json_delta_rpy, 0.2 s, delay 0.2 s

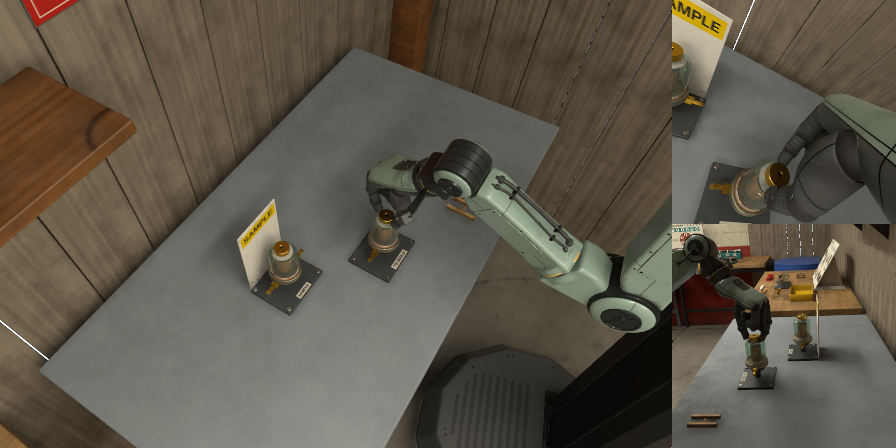R 483 -107 141, 0 0 -100, 80 -60 0, 17, tips 19 30 149, 21 79 150, 9 54 85, -13 51 74. Camera 414 503 974, 16 -55 -82, -96 -27 0

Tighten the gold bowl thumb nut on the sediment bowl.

{"arm": {"grip": 0.06, "thumb": {"thumb_x": -8.6, "thumb_y": 7.3, "thumb_z": 0.1}, "index": {"index_x": 9.1, "index_y": -6.8, "index_z": 0.1}}}
